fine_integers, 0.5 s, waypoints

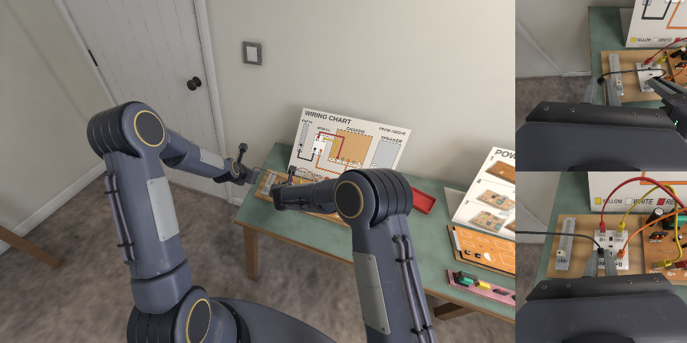R 597 112 62, 70 7 -71, 11 -99 0, 11. L 586 260 115, 70 -11 -71, -15 -99 0, 16. Base. Camera 48 30 735, 65 25 -72, 36 -93 0
59674,11197,6168,-28632,-1531,-11872,1093,58595,26012,11501,28444,-2154,11708,1561,0,0,0

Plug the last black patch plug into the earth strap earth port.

59993,11152,4823,-28617,-1529,-11851,0,58607,26018,11498,28443,-2148,11703,0,2,10,1
